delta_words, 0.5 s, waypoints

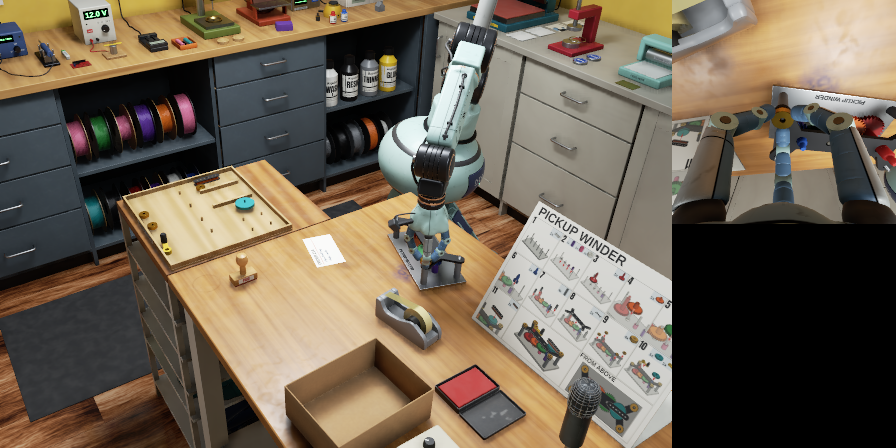R 216 939 1247, 0 100 -1, 13 1 99, 22, tips 0 -20 147, 15 9 146, -17 8 146. Base. Camera 1824, 0 56 83, 100 -1 0

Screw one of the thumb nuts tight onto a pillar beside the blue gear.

R right 0 tipaway 0 open 8t500498500i504503501m498502500 B500500500
